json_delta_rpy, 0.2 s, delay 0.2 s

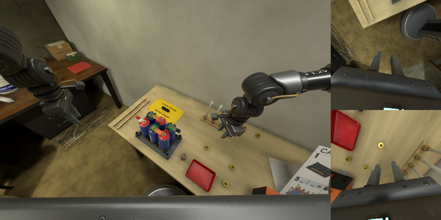R 400 -291 174, 5 1 -100, 99 10 5, 32. L 405 370 303, 0 0 -100, -94 -35 0, 27. Base. Camera 128 0 676, 65 -1 -76, -1 -100 0

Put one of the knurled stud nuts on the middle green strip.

{"right": {"position": {"x": 16.9, "y": -48.5, "z": -11.7}, "rotation": {"roll": 0.3, "pitch": -0.2, "yaw": -7.6}}, "left": {"position": {"x": 0.0, "y": -0.3, "z": 0.1}}}
